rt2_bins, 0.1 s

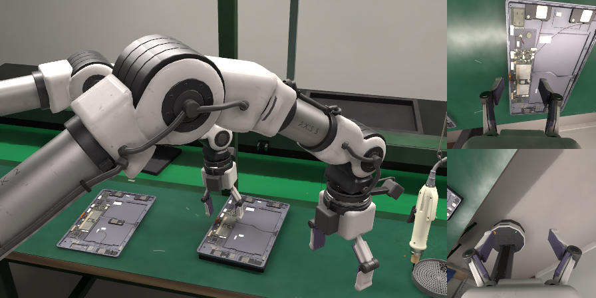R 679 -248 999, 0 0 -100, 0 -100 0, 96. L 721 191 810, 6 -8 -100, 64 -76 10, 66. Camera 213 -701 1574, 43 76 -49, 86 -50 -2

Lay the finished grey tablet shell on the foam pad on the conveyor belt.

0 128 128 128 128 128 128 0 128 127 124 128 128 128 79
